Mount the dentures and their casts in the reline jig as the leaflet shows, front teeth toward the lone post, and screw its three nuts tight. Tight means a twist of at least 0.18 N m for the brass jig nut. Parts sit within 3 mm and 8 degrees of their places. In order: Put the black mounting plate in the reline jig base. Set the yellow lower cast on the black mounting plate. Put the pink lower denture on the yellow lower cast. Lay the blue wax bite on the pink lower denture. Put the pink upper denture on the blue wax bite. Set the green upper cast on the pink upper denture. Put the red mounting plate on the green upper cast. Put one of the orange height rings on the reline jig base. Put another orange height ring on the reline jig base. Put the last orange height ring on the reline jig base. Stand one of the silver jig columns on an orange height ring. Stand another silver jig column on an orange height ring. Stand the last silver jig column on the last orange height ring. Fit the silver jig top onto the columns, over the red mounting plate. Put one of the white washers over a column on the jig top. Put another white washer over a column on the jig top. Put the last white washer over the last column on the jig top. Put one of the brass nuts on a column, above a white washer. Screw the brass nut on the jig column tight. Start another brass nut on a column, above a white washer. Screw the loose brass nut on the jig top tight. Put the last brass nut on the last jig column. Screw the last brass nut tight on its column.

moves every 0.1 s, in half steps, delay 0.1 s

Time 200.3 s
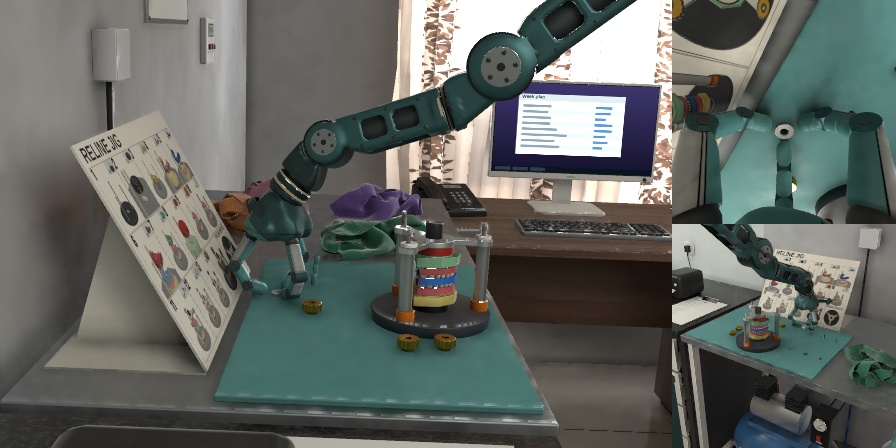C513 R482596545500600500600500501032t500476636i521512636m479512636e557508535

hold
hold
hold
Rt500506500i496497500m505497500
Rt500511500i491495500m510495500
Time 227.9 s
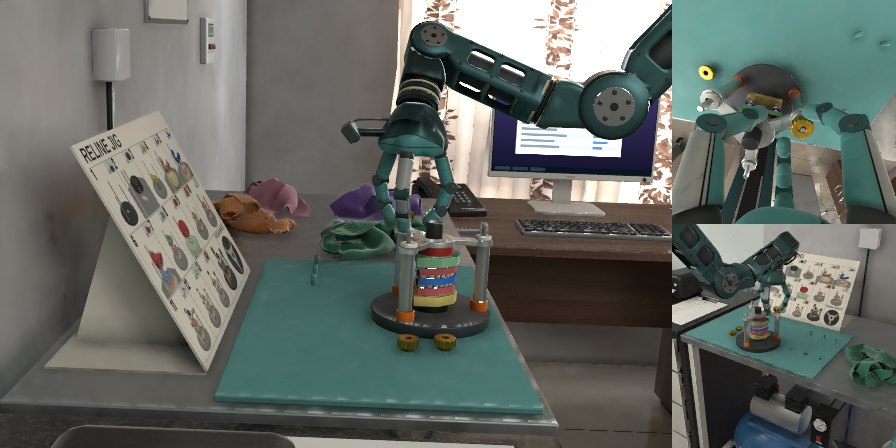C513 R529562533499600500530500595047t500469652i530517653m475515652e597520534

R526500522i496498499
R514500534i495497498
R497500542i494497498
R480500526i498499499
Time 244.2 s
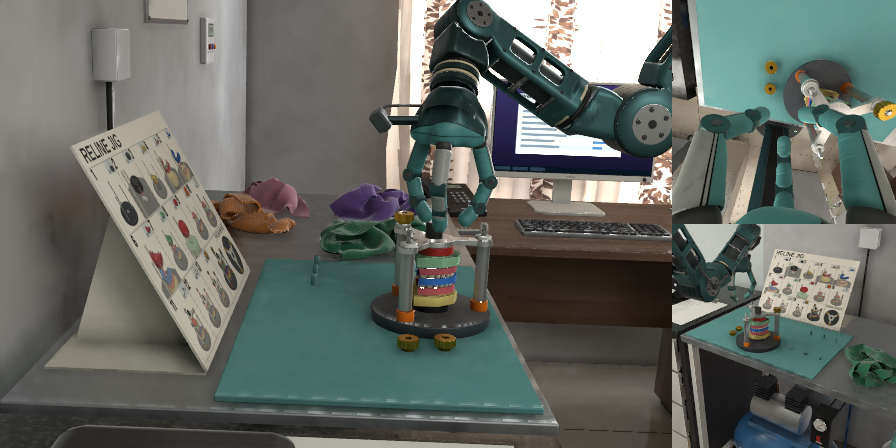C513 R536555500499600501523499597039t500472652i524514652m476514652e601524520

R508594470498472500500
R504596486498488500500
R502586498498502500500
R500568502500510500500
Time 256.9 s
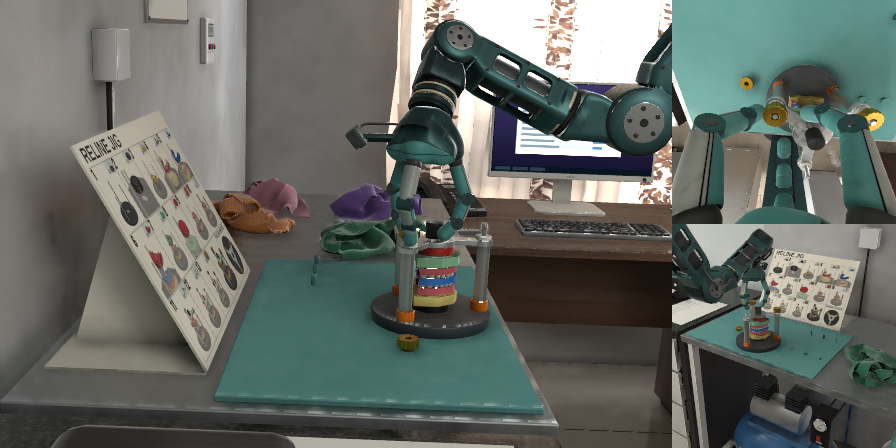C513 R530561512499600500546500589047t500466653i527516653m474515652e601524525

R474500518500500500500
R464502505t500506499
R458502485
R476498472
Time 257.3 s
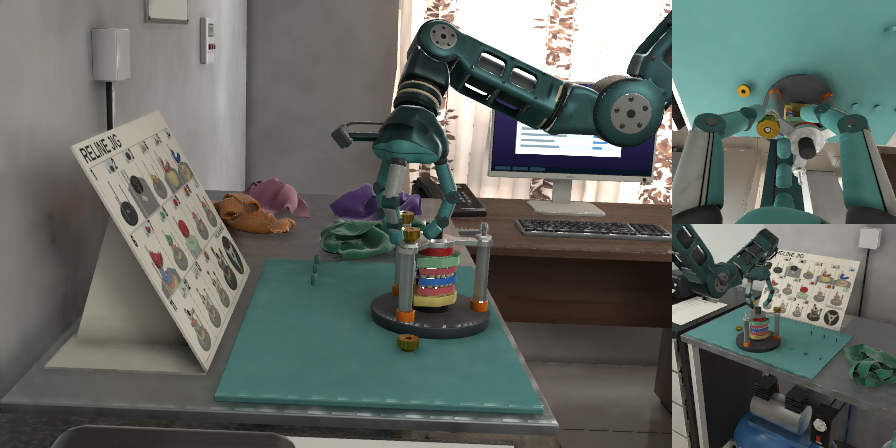C513 R524561514500600500545500589046t500468653i527516653m474515652e596520526

R500498470t500499500
R501500466
R497500464
R513500468t500499500m505497499
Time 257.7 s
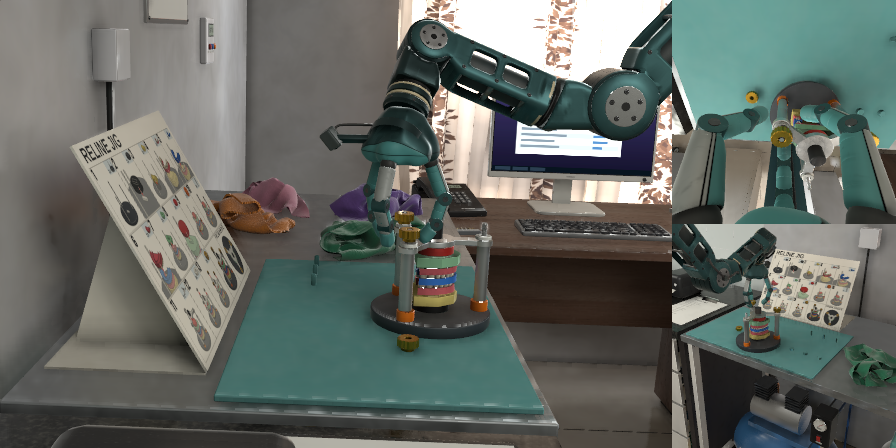C513 R522561509500600500545500589048t500470652i527516653m469518653e594519523

R534500473m506496498
R536500495m503498499
R528498516m500500501
R528502518m499501501
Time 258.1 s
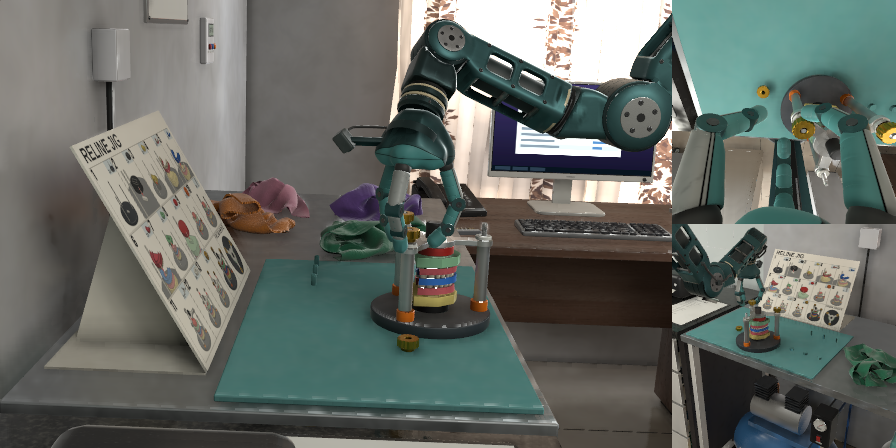C513 R526561504499600500545500589046t500469652i529517653m474515652e599522521

R530502514i496498498
R520502528i495497498
R505500542i494496498
R488500532i497498500
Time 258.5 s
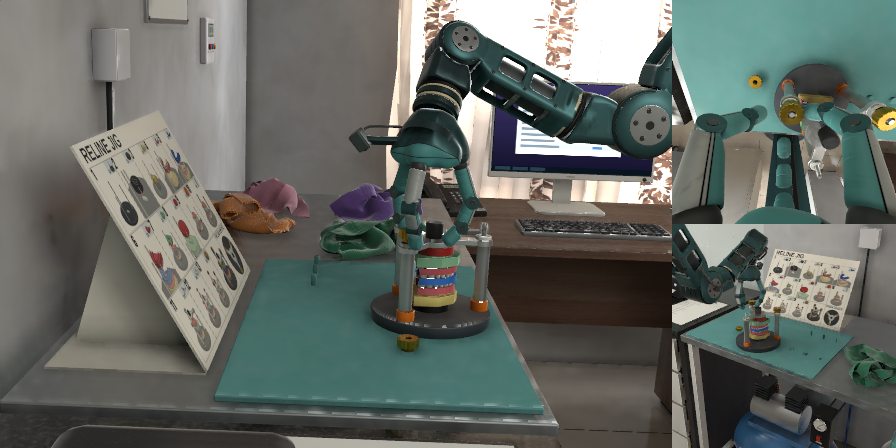C513 R531561509499600500545500589047t500469652i529516652m473515653e602525523

R476502516i500500501
R470502516
R470500520t500503499
R464500505t500505499
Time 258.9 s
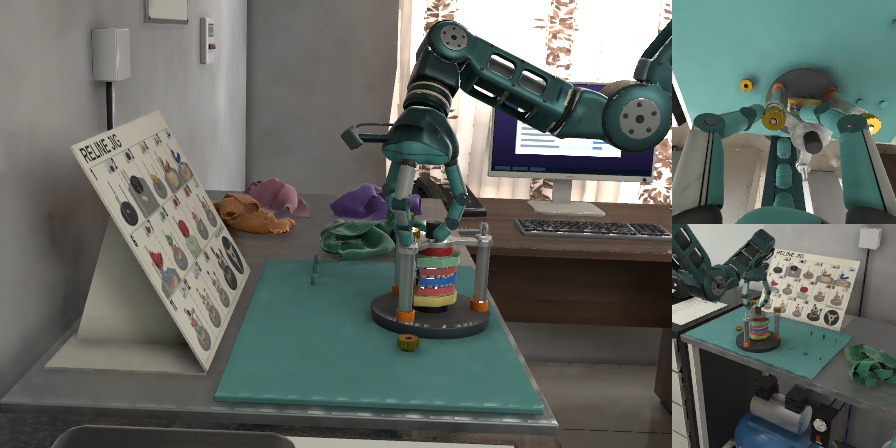C513 R528561513500600500545501589048t500465653i527515653m473516653e599522525

R460500485t500506499
R478498472t500502500
R500498470
R501498466t500499500
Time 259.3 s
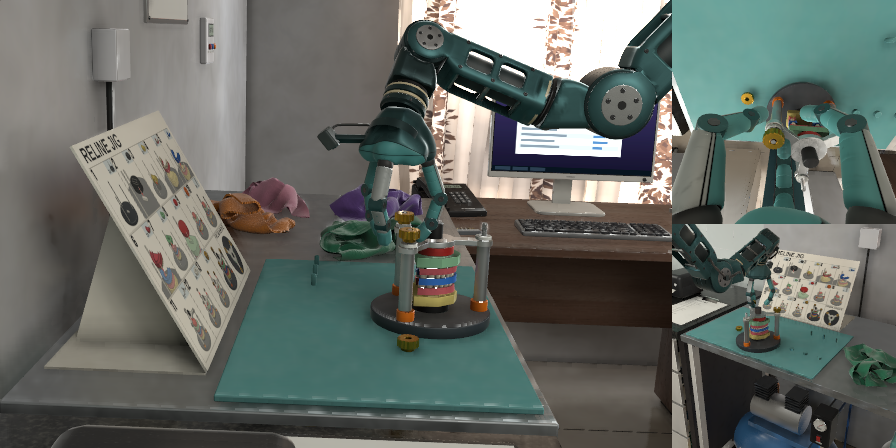C513 R521562512500600500545500589046t500470652i527515653m470517653e594518525

R497500466t500499500m504497498
R513500468t500499500m505497498
R536500475m506496498
R536500495m502499499
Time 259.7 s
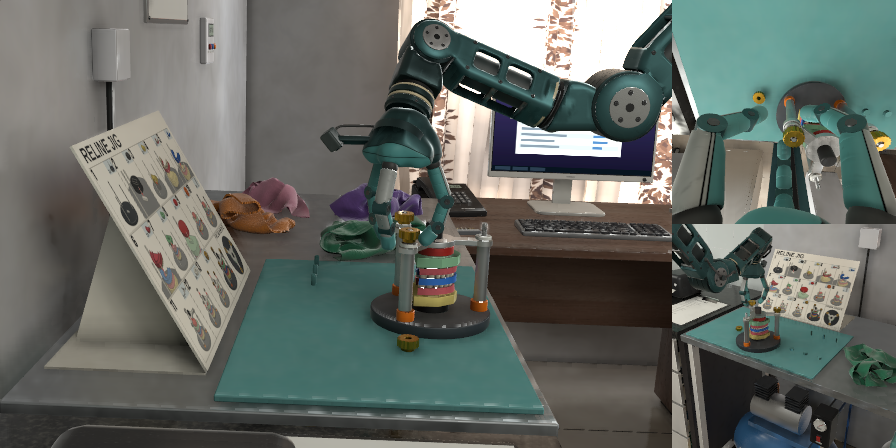C513 R523561505500600500545500589046t500469652i527515653m472516652e595520522

R526500514m500500501
R528502518m499501501
R530502514i496497498
R520502528i494497498
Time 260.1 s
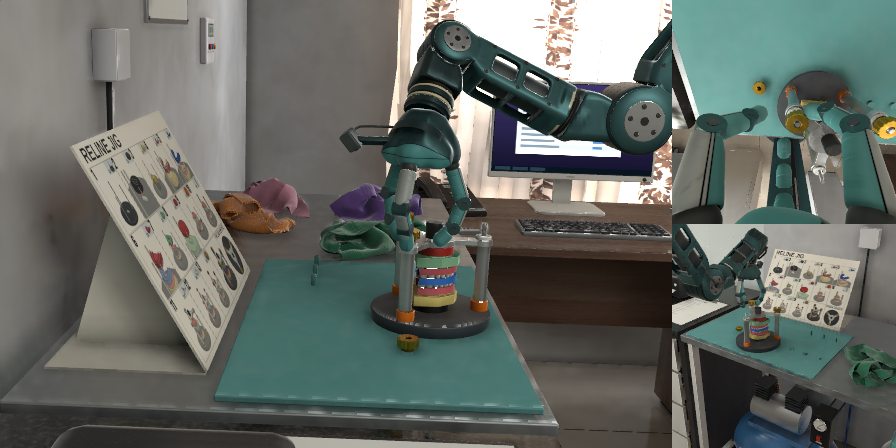C513 R529561506499600500545501589049t500469652i531518654m473515653e601523522

R505500542
R489500534
R476500516i500500501
R472500516
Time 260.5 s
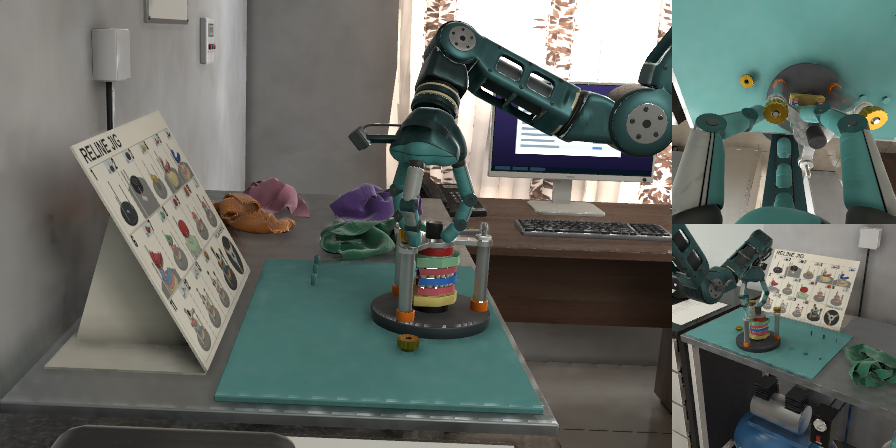C513 R531561512500600500545501589046t500467653i526515652m473516653e601524525

R476500518
R486500496t500505499i501500500
R496500470
R502500470t500504499
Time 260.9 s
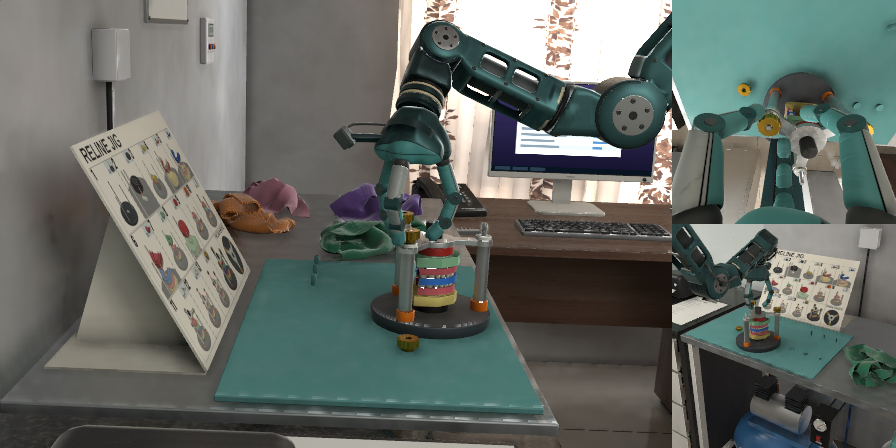C513 R526561513500600500545500589047t500467653i527515653m473516653e598522525

Rt500501500
Rt500499501
R500500500
R502500504t500499500
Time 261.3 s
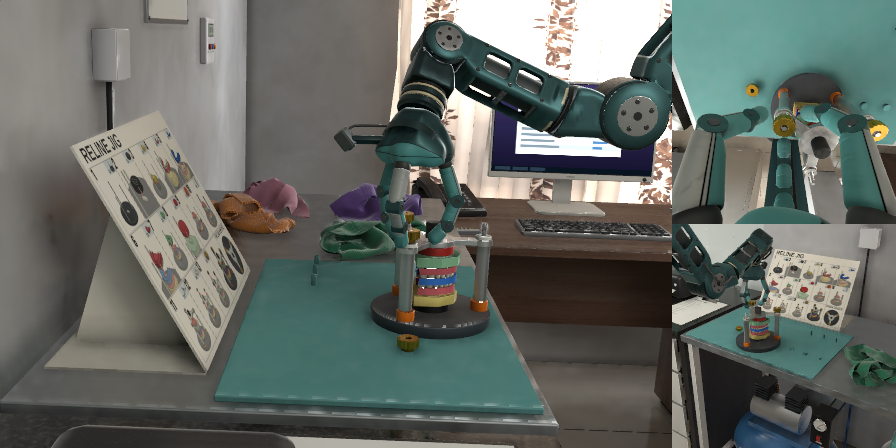C513 R527561509500600500545500589045t500470652i527516653m473516653e598522524

R518500514
R530500524
R514500518
R488502510
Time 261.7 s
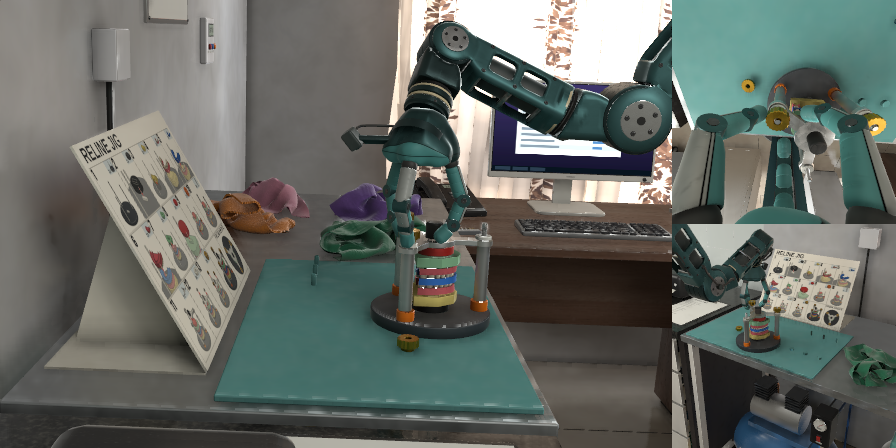C513 R530561512499600500545501589047t500467653i527516653m473516653e601524525

R476502514t500504499
R472500520t500504499
R462500505t500505499
R456500485t500506499
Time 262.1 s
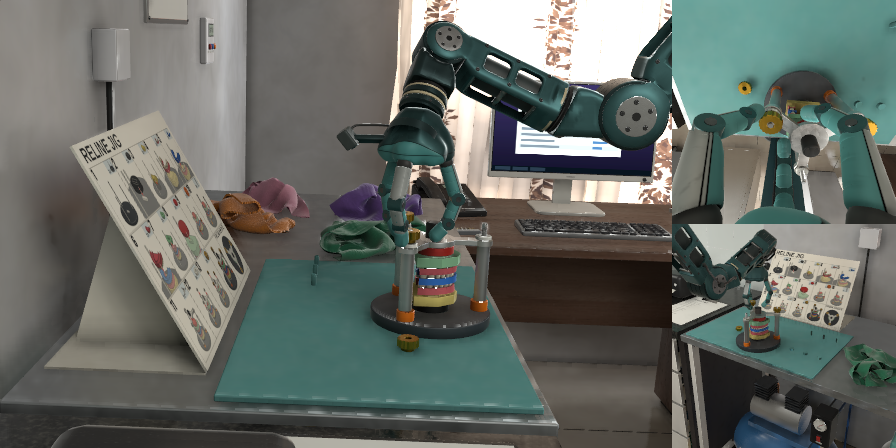C513 R527562514500600500545500589048t500465653i527516653m473516653e598522526

R476498472t500502500
R498498470t500499500
R501498464
R499500464m506497498
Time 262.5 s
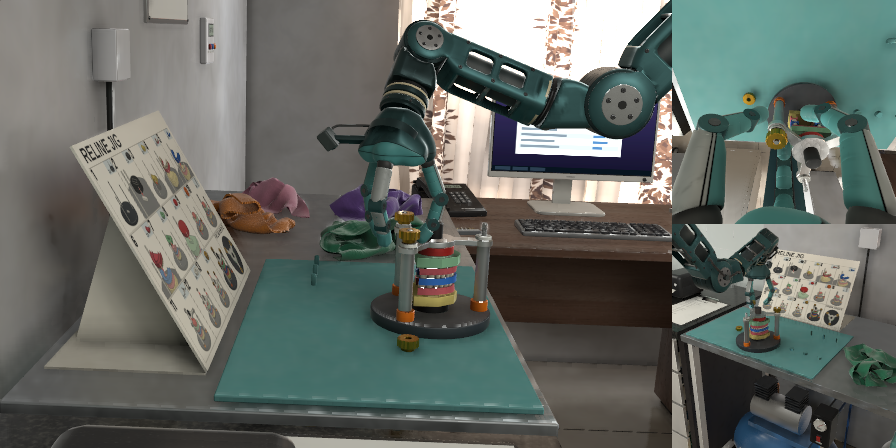C513 R522562511500600500545500589048t500470652i527516653m468518654e594519524

R513500468m507496498
R532502476m507496498
R536502497m502499499
R528500514m499500500
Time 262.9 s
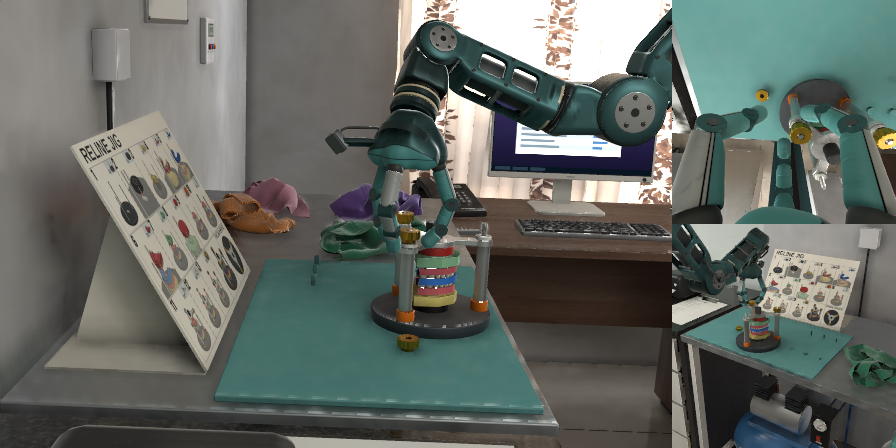C513 R525562504500600500545500589045t500469652i527516653m474515652e597521521

R528500518
R528500514i496498499
R520502528i494497498
R507502542
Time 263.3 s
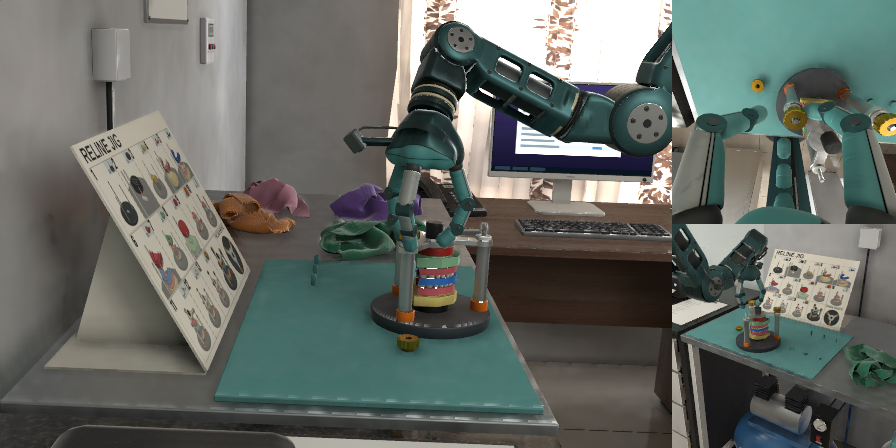C513 R530562507499600500545501589049t500469652i531518654m474515652e602524522

R489500534
R476500516i500500501
R472500516i501501501
R472500518t500503499
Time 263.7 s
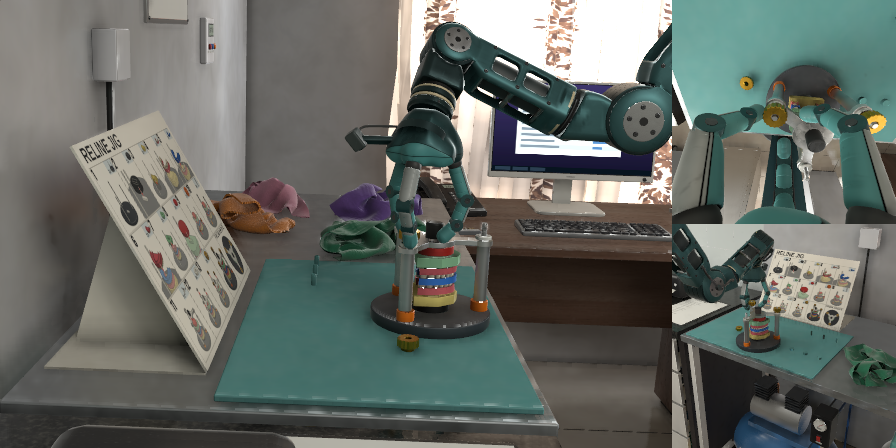C513 R529562512500600500545501589046t500466653i526515652m473515652e600523525

R464500505t500504499
R460500485t500505499
R478498472t500502500
R498498470t500500501
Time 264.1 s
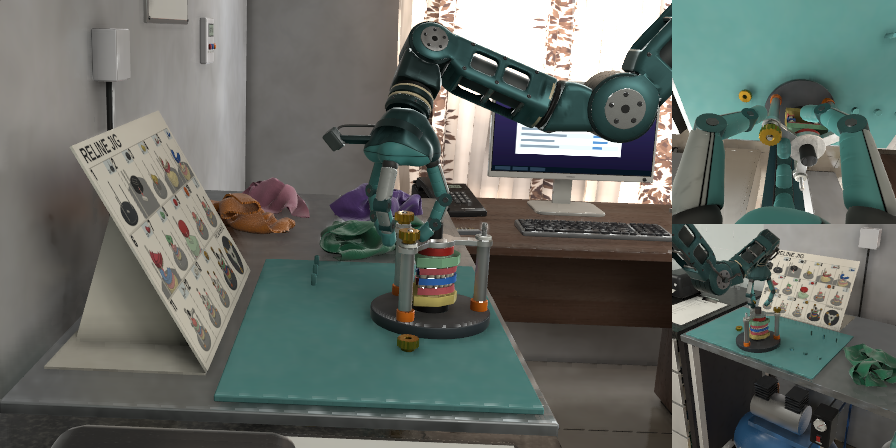C513 R522562513500600500545500589045t500469652i527516653m473515652e594519525

R499500466
R497500466t500499500m505497499
R513500468
R534500473m507496499
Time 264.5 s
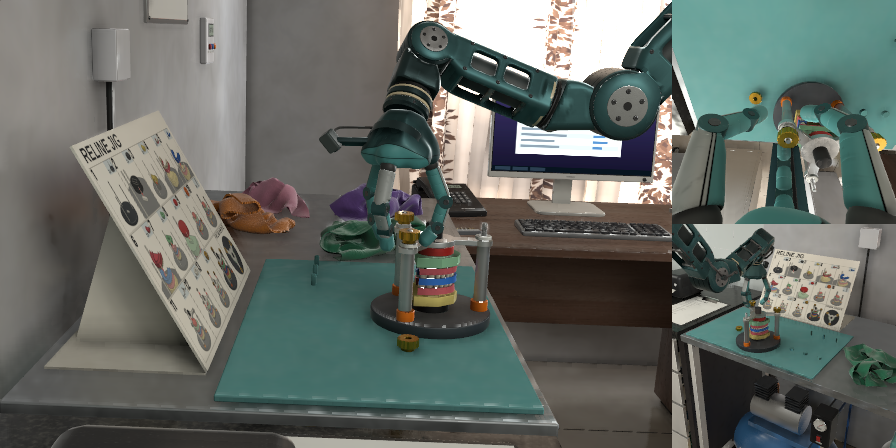C513 R522562507500600500545500589049t500469653i527516653m469518653e594519523

R536500495m503498500
R526498514m500500501
R526500518i498499499m499501500
R526500512
